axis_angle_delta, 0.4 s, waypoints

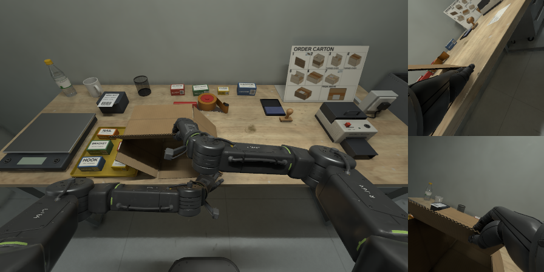R 484 96 1082, 36 49 -79, 90 6 44, 0, tips 13 32 105, 17 42 104, 4 43 105, -11 44 102, -23 42 92. L 380 -18 866, 6 -3 -100, -90 44 -7, 24, tips 46 -87 62, 22 -120 82, 4 -129 85, -15 -122 82, -34 -104 71. Base. Head 0 49. Camera 130 1 1476, 66 0 -75, 0 -100 0

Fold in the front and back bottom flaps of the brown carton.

right position: 0.0 2.8 -2.9; rotation: 0.22 0.07 -0.97 0.6; thumb: 0.4 3.3 -1.9; index: 0.0 -0.8 -0.3; middle: 0.0 -0.9 -0.5; ring: 0.1 -0.4 -0.2; little: 0.1 -0.4 -0.2
left position: -0.1 -0.1 -0.4; rotation: 0.54 0.83 0.16 1.8; gripper: 0.9; thumb: 0.1 0.0 0.0; index: 0.1 0.0 0.0; middle: 0.1 1.5 1.3; ring: 0.0 0.0 0.0; little: 0.0 -0.1 -0.1
base: 0.0 0.0 0.0
head: -1.0 0.0
